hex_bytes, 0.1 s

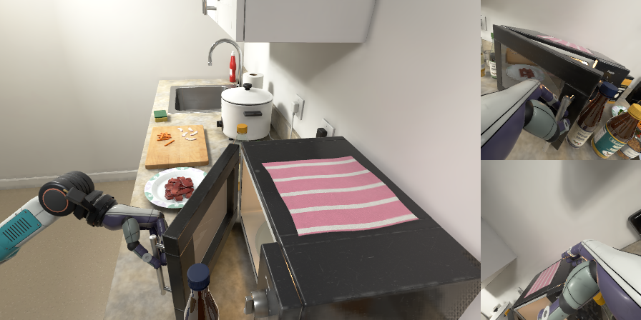R -29 240 77, 5 10 99, 99 -15 -4, 93, tips 15 -10 122, 21 103 119, 4 105 123, -13 105 119, -28 101 98. L -139 442 356, 48 57 -66, -81 0 -59, 1, tips 15 -39 122, 21 -55 121, 4 -53 123, -13 -57 120, -27 -54 107. Camera 1524, 1 52 85, 100 -3 0

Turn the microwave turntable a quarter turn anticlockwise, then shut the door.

8008008008008008000008008008008008008008008008008008008008008008007618777207F480380CFA6800800800800800800800800800800800800800800800
